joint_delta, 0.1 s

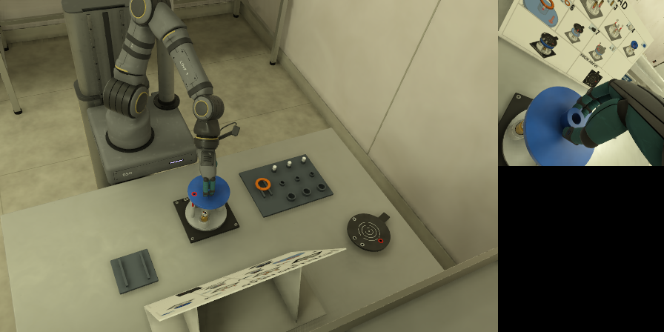R joints 47 -26 73 131 -7 34 58, 394 130 136, 0 0 -100, 92 -39 0, 23, tips 14 21 104, 20 58 105, 6 56 105. Torso joints 539. Base. Camera 1074 -185 1085, -56 36 -75, 42 90 12

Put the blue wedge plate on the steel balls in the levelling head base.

R467499467521506474487485t501512497i499493498m500495498 B500500500
